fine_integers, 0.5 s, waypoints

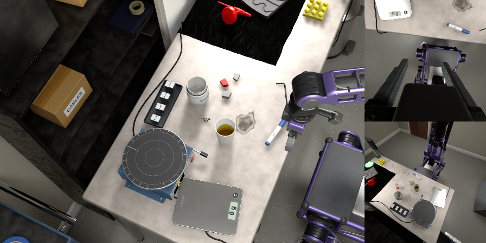R 413 185 373, 2 0 -100, 3 -100 0, 65. Camera 370 716 1461, 28 -37 -89, -90 -43 -10
41323,18546,37325,-31388,-467,-250,6500

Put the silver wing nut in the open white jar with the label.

51134,14858,30910,-31385,-1240,-856,5500
